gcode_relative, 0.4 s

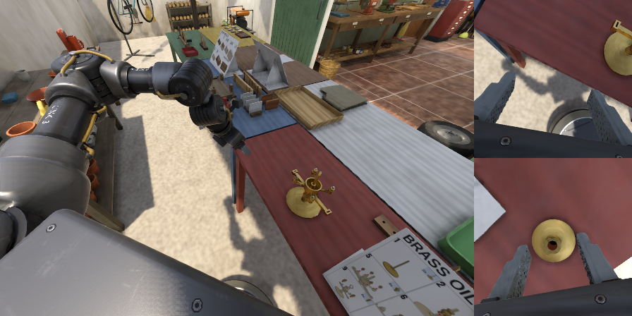R 123 -712 47, 24 7 -97, 29 -96 0, 54. L 544 181 273, 42 -25 -87, -51 -86 0, 84. Base. Camera 123 28 712, 62 24 -75, 36 -93 0

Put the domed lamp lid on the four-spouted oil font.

T1 G91 G1 X3.6 Y1.0 Z-13.5
